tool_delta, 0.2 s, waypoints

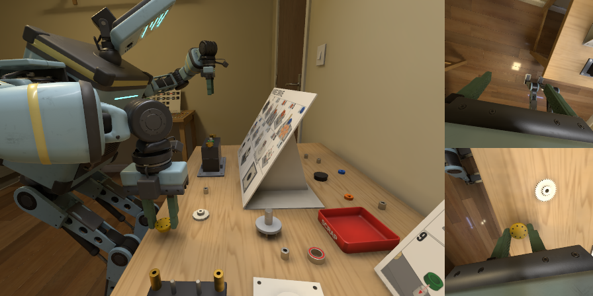R -132 264 355, 0 100 0, 100 0 -6, 34. L -63 49 1125, 0 100 0, -5 0 -100, 110. Base. Camera 297, -1 30 95, 100 5 0

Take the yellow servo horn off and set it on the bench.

R499500503500500500466 B500500500
